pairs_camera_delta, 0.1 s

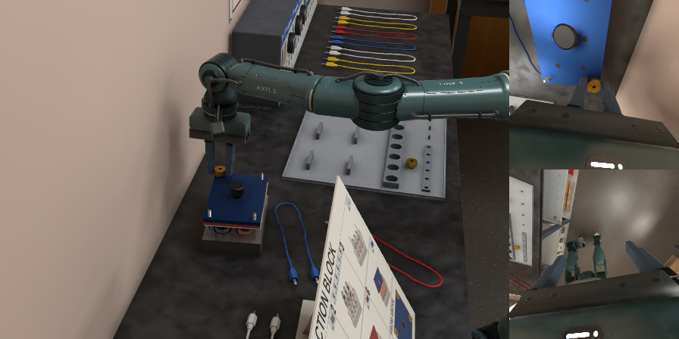R 771 -371 1701, -2 85 52, 94 -17 31, 110. L -69 -3 1514, -2 85 52, -97 -14 19, 26. Base. Camera 889, 2 -85 -52

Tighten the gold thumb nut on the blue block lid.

R: position x=+0 y=+0 z=+0 | L: position x=+0 y=+0 z=+0 rotation rx=-0.4 ry=+20.9 rz=+12.8 grip=-6 | base forward=+0 left=+0 turn_left=+0.0
